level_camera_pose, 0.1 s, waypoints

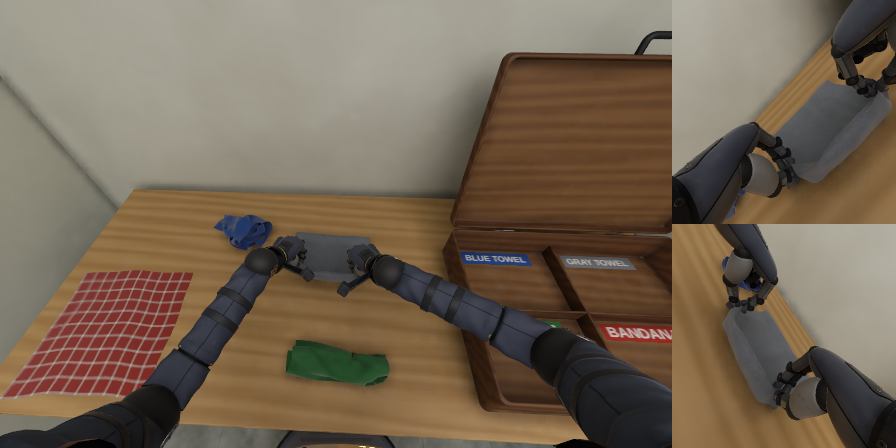R 62 701 410, 2 99 13, -43 -11 90, 0, tips 16 40 123, 23 53 125, 6 52 125, -10 43 56, -22 41 51. L -114 701 442, 2 99 14, -32 13 -94, 0, tips 15 -39 123, 24 -53 125, 7 -54 125, -10 -43 56, -22 -42 51. Base. Head 0 50. Camera 770, 0 77 64, 100 0 0
R515675353502599513457489590000t500500500i500500500m500500500r500500500l500500500 L472675360502599514468513406000t500500500i500500500m500500500r500500500l500500500 B500500500 E500500

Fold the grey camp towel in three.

R515679350502599510457491590000t500509497i499493497m499494497 L471679359502599511469511406000t501493498i499504499m499504498 B501500500 E500501
